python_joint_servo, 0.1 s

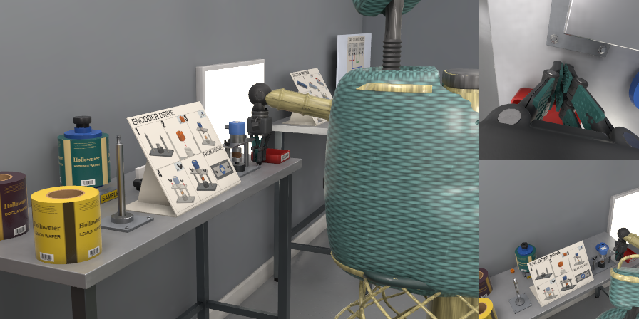R joints 144 99 47 106 85 101 -65, 528 -722 32, 1 1 -100, 96 -29 0, 3. Torso joints 572. Camera 16 1579 519, 24 -95 -21, -97 -25 0
arm.servo_j([2.505, 1.735, 0.822, 1.842, 1.479, 1.771, -1.127])
arm.gripper.move(0.003)
torso.move(0.572)

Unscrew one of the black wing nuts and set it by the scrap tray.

arm.servo_j([2.504, 1.734, 0.820, 1.849, 1.478, 1.769, -1.121])
arm.gripper.move(0.000)
